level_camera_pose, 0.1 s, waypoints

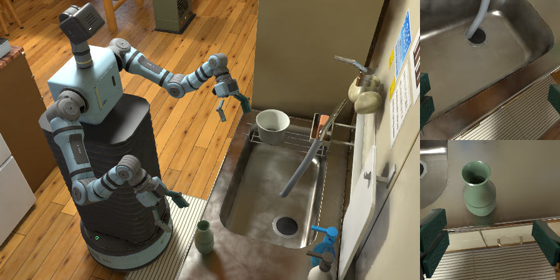R -135 1062 732, 58 77 -26, -42 1 -91, 93. L 85 1014 1169, 31 73 -60, -75 -20 -63, 120. Camera 2054, -1 70 72, 100 2 0
R466766433558577474458501409093 L521753542531573440425480437120

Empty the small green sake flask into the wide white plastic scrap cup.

R473763436561573470455500410092 L518761540531559426416482450120
